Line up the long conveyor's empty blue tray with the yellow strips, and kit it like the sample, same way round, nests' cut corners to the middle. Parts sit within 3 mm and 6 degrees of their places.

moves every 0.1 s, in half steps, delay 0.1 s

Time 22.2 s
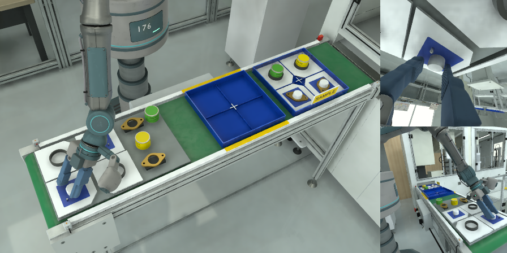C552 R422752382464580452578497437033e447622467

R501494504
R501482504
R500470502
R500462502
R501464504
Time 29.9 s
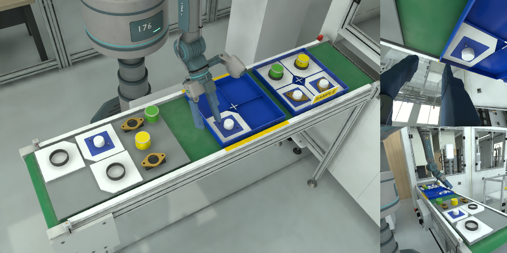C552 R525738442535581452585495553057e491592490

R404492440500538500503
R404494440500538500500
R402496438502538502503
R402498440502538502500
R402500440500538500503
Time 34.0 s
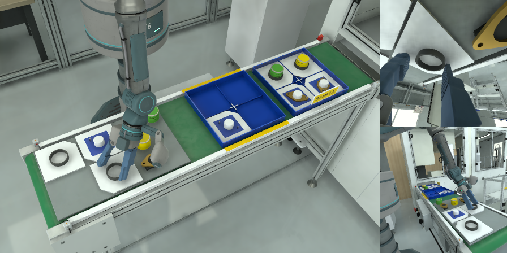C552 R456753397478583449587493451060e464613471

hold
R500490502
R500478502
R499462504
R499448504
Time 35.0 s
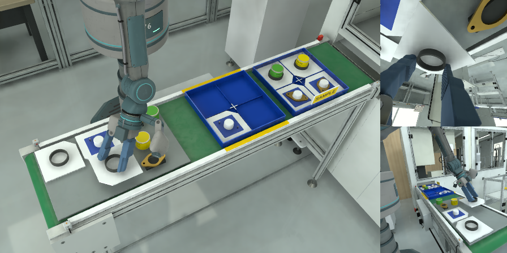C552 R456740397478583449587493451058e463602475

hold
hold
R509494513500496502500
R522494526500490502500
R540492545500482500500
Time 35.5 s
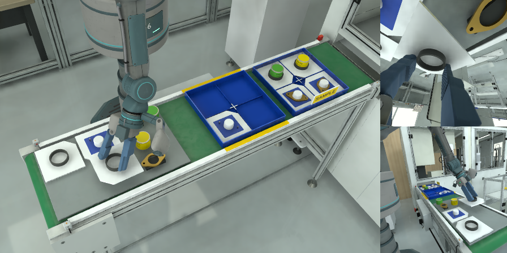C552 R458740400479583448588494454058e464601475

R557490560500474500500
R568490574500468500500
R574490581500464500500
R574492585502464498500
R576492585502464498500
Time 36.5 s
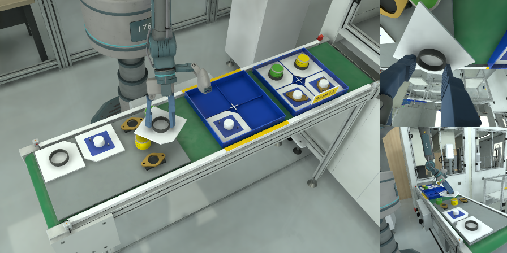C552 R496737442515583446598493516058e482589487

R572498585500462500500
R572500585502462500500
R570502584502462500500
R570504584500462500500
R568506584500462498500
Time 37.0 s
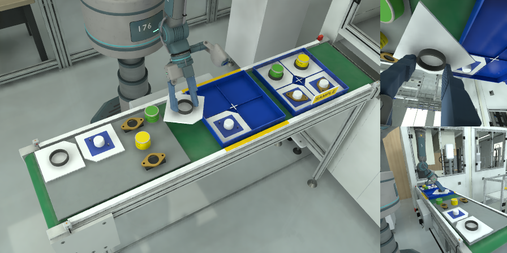C552 R515737464532583455587493549058e495588494

R563508579502462498500
R555512572502462500500
R545516562500462500500
R535522554500462500500
R527524543500466500500
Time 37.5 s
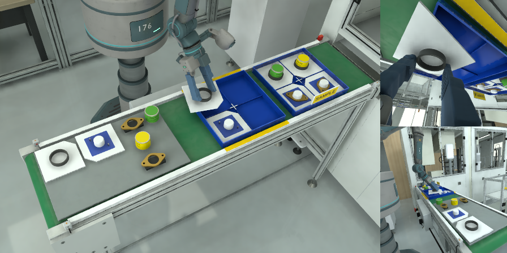C552 R529741483546583469565493576058e504593498

R521522534500470500500
R515516525500478500500
R509508514500486500500
R502502508500492500500
hold
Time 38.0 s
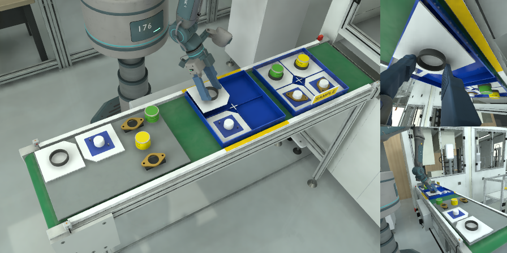C552 R533745489551583478550493586058e506597496

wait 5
R498498500
hold
hold
hold
R500502500
R500506500
R500512502
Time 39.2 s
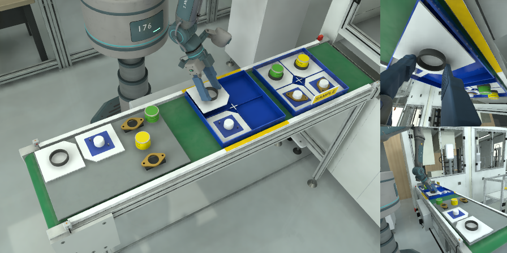C552 R533746489551583478550493586058e506598496

R500516502
R500520500
R498520500
R496518503
R496514503
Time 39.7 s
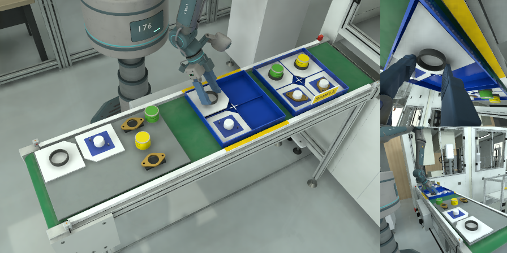C552 R533752489551583478550492586058e508604494

R498508502
R500504502
hold
hold
R498500500500500500514
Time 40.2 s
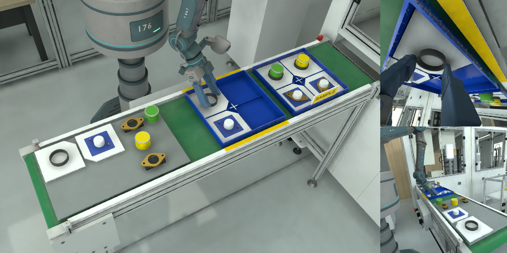C552 R533754489551583478550493586058e509606493

R498500500500500500508
hold
hold
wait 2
R498492502
R499484504
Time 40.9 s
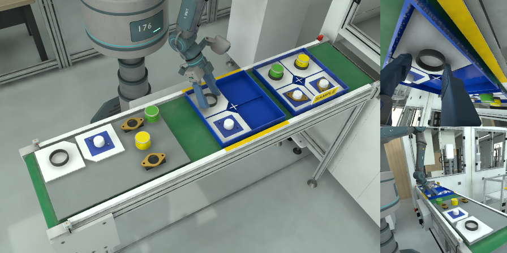C552 R533754489551583478550493586066e508606493

R494470501500500500503
R487456495500500500496
R468448484
R450448473500498500491
R432454459498498500500
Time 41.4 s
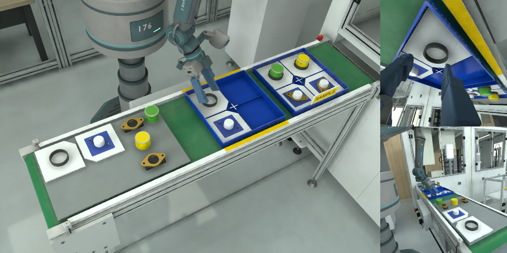C552 R529744487551583478550493587060e499595493

R422464448
R419476443500498500500
R423484440500498500497
R421488441498498500500
R417492443
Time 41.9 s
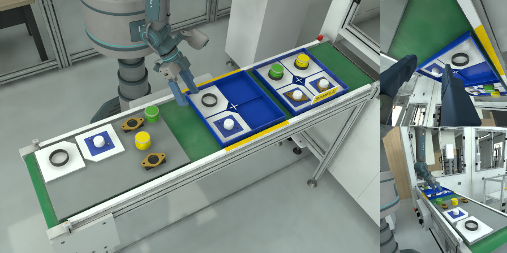C552 R508737472552583478548493588056e472589484

R410494451
R408494457498498500496
R407496462
R407498462498498502500
R407500464
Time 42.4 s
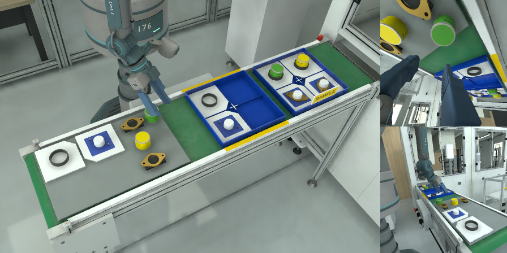C552 R484736459553582478546494589052e447588480

R409500461500498502497
R410502457
R409502455498498500500
R414504456
R418506457
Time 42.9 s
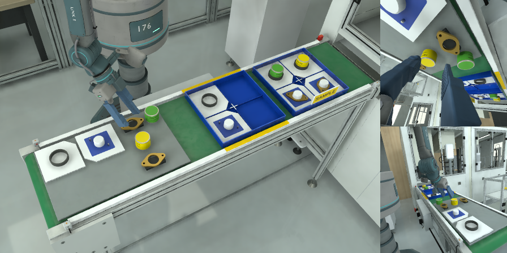C552 R459737447553582479543495590049e427592481

R429508461498498502500
R438510468498498502503
R450510475498500500503
R461510479498500500503
R473508487498498500495
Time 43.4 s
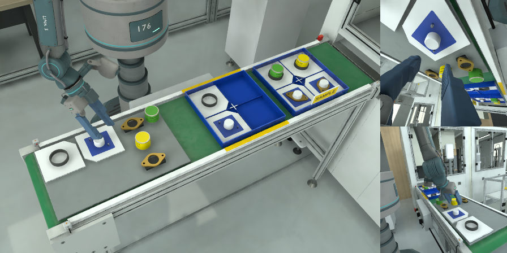C552 R442740437553582479542495591053e417598480

R484504493
R493498497
hold
hold
hold
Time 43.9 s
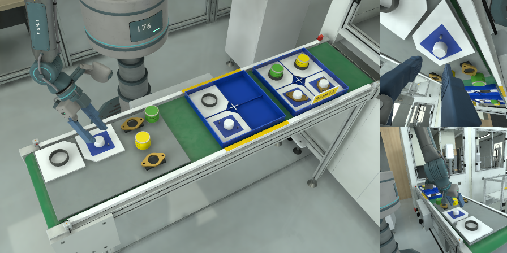C552 R439742435553582479541496591047e416600480

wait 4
R501498504
hold
R503496504
hold
hold
R498504502
R498514502
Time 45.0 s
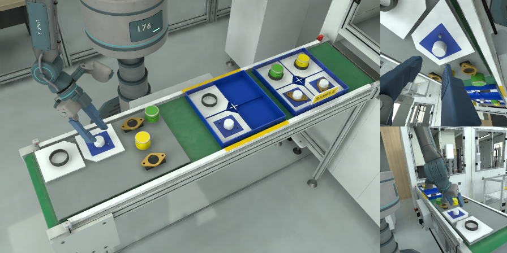C552 R439742435553582479541496591047e416600480

R500524502
R500530502
R501532504500500502500
R501530504
R500520502
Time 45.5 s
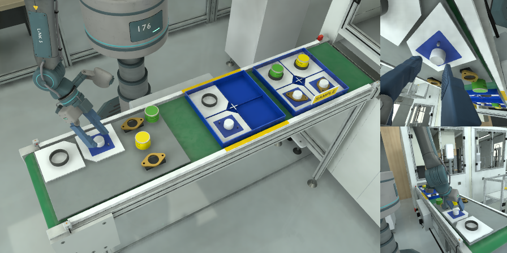C552 R439750435553582480541496591047e415607477

R498512502
hold
hold
hold
R500498502500500500473
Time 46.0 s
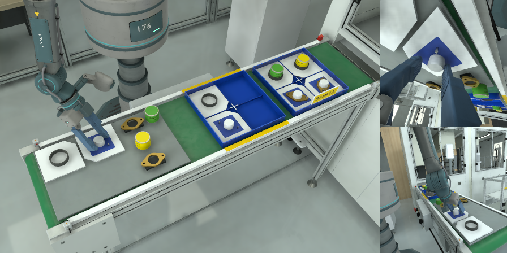C552 R439752435553582480541496591047e415608477

hold
hold
hold
R501490504
R501480504
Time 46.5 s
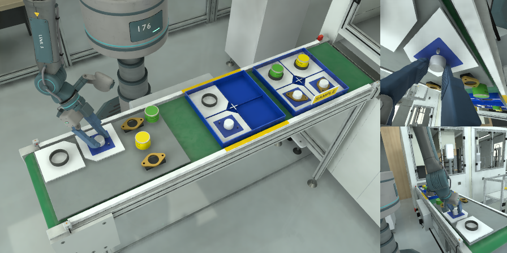C552 R439752435553582480541495591032e415608477

R500464502
R500448502
R501446504
R500456502
R502472502
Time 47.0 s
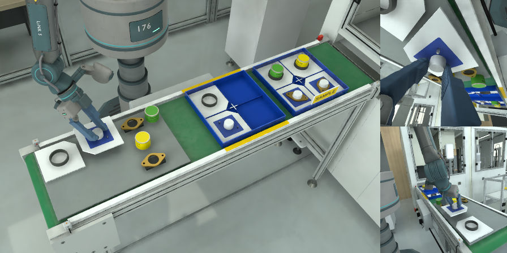C552 R439741436553583480542496591032e416599481

hold
hold
hold
R511496506498504500500
R528494509498510500500
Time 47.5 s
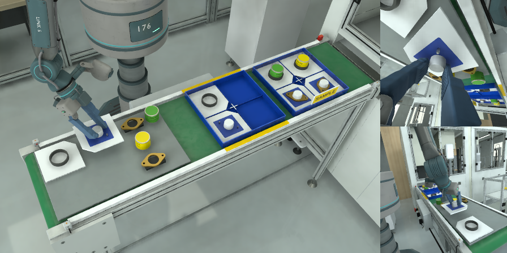C552 R440740436553582479542496590032e417597481

R556490515500516500500
R579488519500522498500
R597488523500526500500
R603490526500530500500
R605490526498532498500
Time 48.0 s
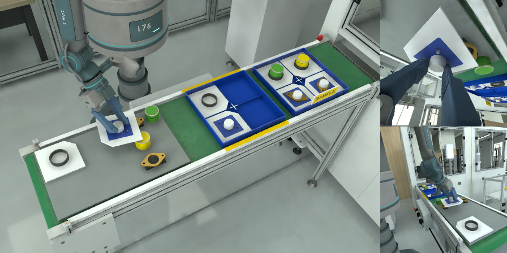C552 R461738440546583468561496579032e434591480

R605492526498530498500
R605492526500530498500
R605492526500532498500
R603492526500532500500
R603494526500530500500
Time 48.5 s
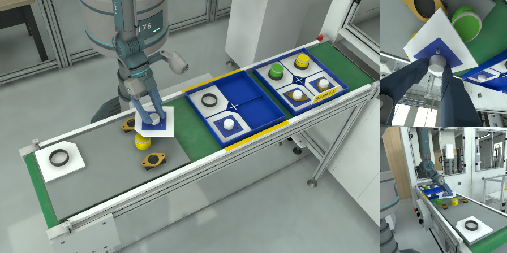C552 R490737447535583456582496557032e466588482

R605494526498530498500
R603496526498530498500
R603496526500532500500
R603496524500532500500
R603498524500530500500
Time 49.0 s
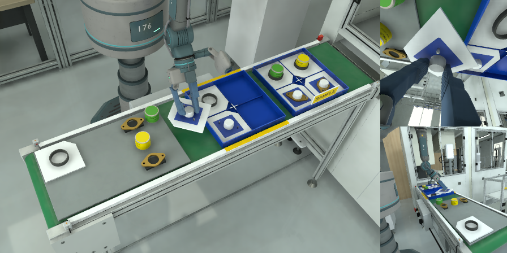C552 R518736453520583447595497531032e498588497

R601500526500530500500
R601498526498530498500
R601498525498530498500
R601500525500532500500
R599502525502532500500
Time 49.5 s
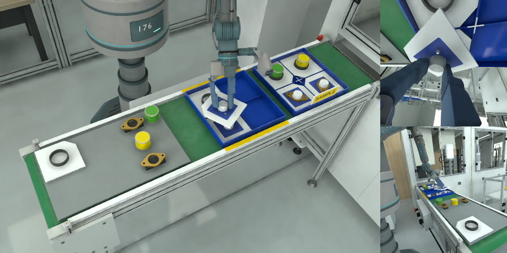C552 R546737460503582443600498502032e520593514

R593504524500530498500
R584508524500530498500
R571514520500530498500
R560520514500530498500
R545522511500528498500
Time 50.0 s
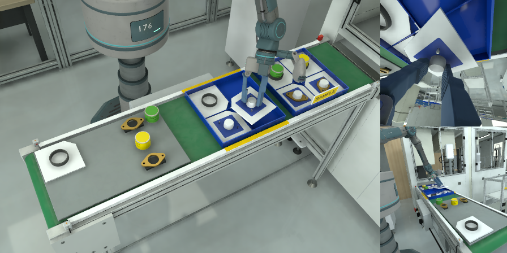C552 R568741465487582444596497473032e533606524

R535520509502524498500
R522516508500518498500
R513508505500512500500
R505502503
hold
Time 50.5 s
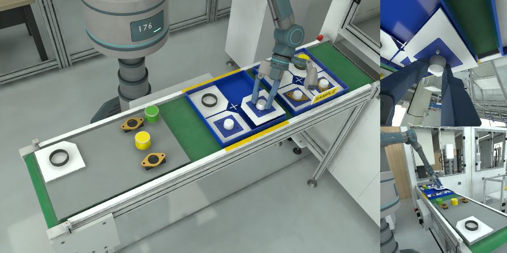C552 R575745467479582447591497459032e537615526

hold
hold
hold
R496496501500502500500
R496498501
hold
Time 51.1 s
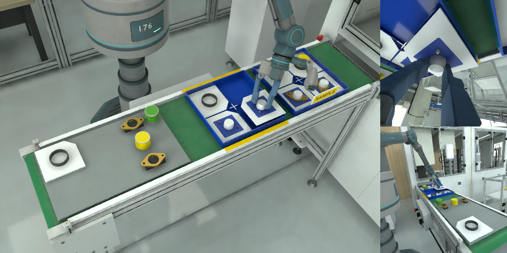C552 R574745467478582448591497458032e537615525

R496502499
R496504499
R496510499
R498514500
R498518500
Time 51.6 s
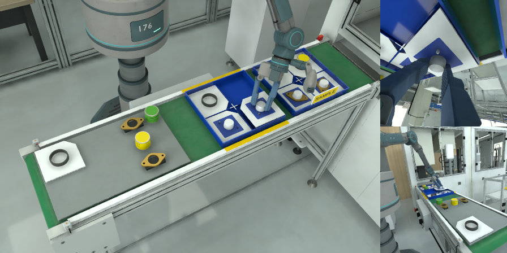C552 R574748467478582448591497458032e537618525

R498518500
R498516500
R500512500
R498510500
R498506500500500498500
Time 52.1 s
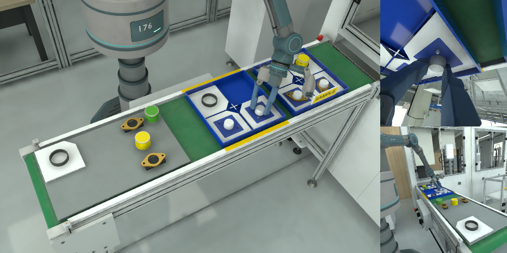C552 R574753467478582448591497458032e538622525

hold
R498498500
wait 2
R498500500500500500515
R498500500500500500509
hold
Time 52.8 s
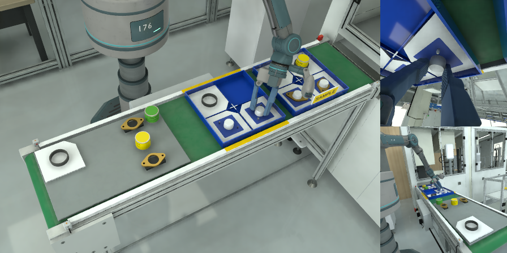C552 R575754467479582447591496459046e538622525

hold
hold
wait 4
R496496501
R494496499
hold
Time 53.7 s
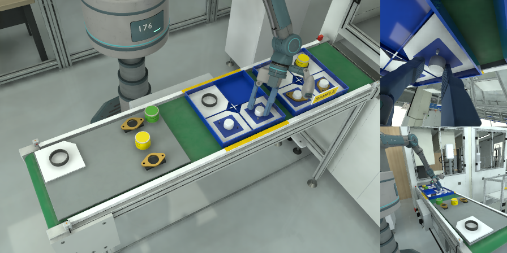C552 R574754467479582447591497459042e538622524

hold
hold
R498492500
R498484498500500500505
R495468497
R487454495500502500504
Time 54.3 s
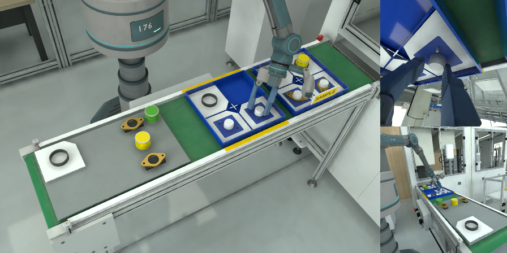C552 R574752466479582447591497459042e538619524

R467444488500506500500
R443446481500508500500
R421456473500510500500
R404470468500512500504
R395480466500514500500
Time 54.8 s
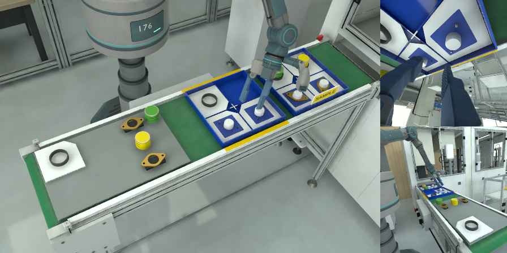C552 R561740461476582449588496453046e530605519

R393486465500514500506
R393490465500514500500
R391492465500514500500
R391494465498514500500
R391494465498514500503
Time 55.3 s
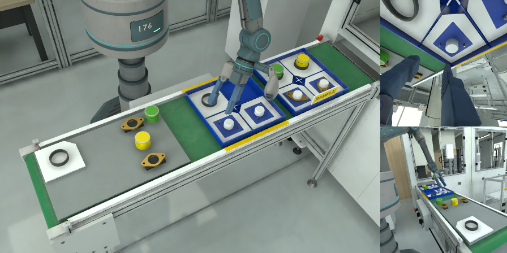C552 R532737451471583452581495442052e518597508

R391494465500514502500
R391494465500514502500
R393496465498514500500
R393496465498514500504
R393496466500514500500
